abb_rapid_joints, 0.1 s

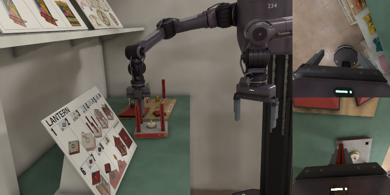R joints 74 61 -93 74 -71 -3 60, 499 -432 88, 0 0 -100, -68 73 0, 18. L joints 83 33 -92 89 -84 -6 145, 503 144 160, 0 0 -100, 0 -100 0, 110. Torso joints 829. Base. Camera 1336 541 479, -65 -72 -25, -73 68 -7
T_ROB_R: MoveAbsJ [74.2,61.3,-93.0,74.2,-71.2,-2.7,59.8], vmax, fine, tool0;
T_ROB_R: g_MoveTo 17.6;
T_ROB_L: MoveAbsJ [82.8,33.4,-91.7,89.1,-84.0,-6.0,145.4], vmax, fine, tool0;
T_ROB_L: g_MoveTo 110.0;
Set_torso [829.4];
Set_base [0.0,0.0,0.0];

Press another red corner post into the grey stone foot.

T_ROB_R: MoveAbsJ [74.2,61.3,-93.0,74.1,-71.2,-2.6,59.7], vmax, fine, tool0;
T_ROB_R: g_MoveTo 32.6;
T_ROB_L: MoveAbsJ [82.8,33.4,-91.7,89.0,-84.0,-6.0,145.4], vmax, fine, tool0;
Set_base [-0.2,-0.1,0.0];
